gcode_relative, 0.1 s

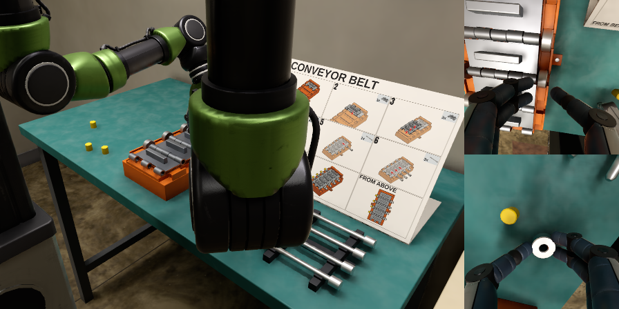R 340 37 864, -5 -3 -100, -87 -49 6, 23, tips 0 -20 144, 12 21 146, -12 21 146. L 426 184 952, 0 10 -100, -1 -100 -10, 22, tips 0 20 146, 12 -19 146, -12 -19 147. Base. Camera -155 -415 1379, 65 57 -50, 66 -75 0

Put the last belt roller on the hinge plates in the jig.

T1 G91 G1 X5.1 Y2.2 Z15.0 A3.6 B0.6 C-2.1 S8.5
T2 G91 G1 X0.1 Y0.1 Z1.0 A0.0 B0.0 C0.0 S21.4
